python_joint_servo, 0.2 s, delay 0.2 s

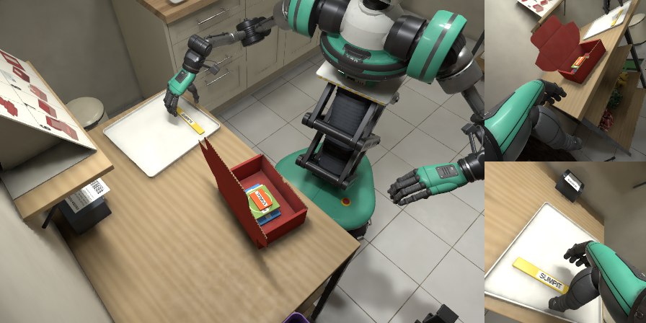R joints 3 49 19 115 42 -80 20, 471 -438 894, 0 0 -100, 97 -23 0, 80, tips 15 0 125, 21 94 125, 4 94 125, -13 94 122, -27 95 107. L joints 6 50 28 116 92 -84 -36, 433 333 988, 17 -19 -97, -62 75 -25, 83, tips 15 2 124, 21 -96 126, 4 -95 126, -12 -96 121, -28 -97 106. Torso joints 234. Base. Camera 1070 293 1785, -47 -38 -80, -60 80 -3
right.servo_j([0.049, 0.859, 0.329, 2.010, 0.732, -1.402, 0.343])
right.gripper.move(0.080)
right.move_thumb(0.015, 0.000, 0.125)
right.move_index(0.021, 0.094, 0.125)
right.move_middle(0.004, 0.094, 0.125)
right.move_ring(-0.013, 0.094, 0.122)
right.move_little(-0.027, 0.095, 0.107)
left.servo_j([0.097, 0.880, 0.490, 2.025, 1.610, -1.474, -0.636])
left.gripper.move(0.083)
left.move_thumb(0.015, 0.002, 0.124)
left.move_index(0.021, -0.096, 0.126)
left.move_middle(0.004, -0.095, 0.126)
left.move_ring(-0.012, -0.096, 0.121)
left.move_little(-0.028, -0.097, 0.106)
torso.move(0.234)
base.move(0.000, 0.000, 0.000)

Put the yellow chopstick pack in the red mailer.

right.servo_j([0.050, 0.861, 0.327, 2.010, 0.731, -1.403, 0.341])
right.gripper.move(0.075)
right.move_thumb(0.015, -0.005, 0.125)
right.move_index(0.018, 0.099, 0.125)
right.move_middle(0.004, 0.068, 0.114)
right.move_ring(-0.012, 0.076, 0.117)
right.move_little(-0.026, 0.084, 0.109)
left.move_thumb(0.015, 0.003, 0.124)
